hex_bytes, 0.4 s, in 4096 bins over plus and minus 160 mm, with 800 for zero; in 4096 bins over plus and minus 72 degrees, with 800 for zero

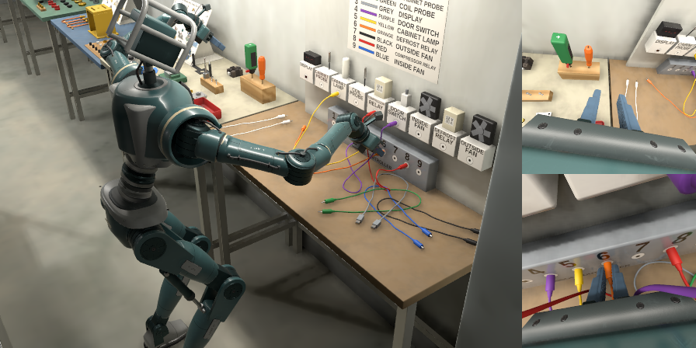R 367 953 1660, 58 73 35, 52 0 -85, 12. L -189 718 2135, 67 70 24, 35 0 -94, 30. Base. Camera 1021, -2 53 85, 100 4 0

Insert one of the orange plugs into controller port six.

7F98057FD7FB802803C53800800800800800800B99800800800
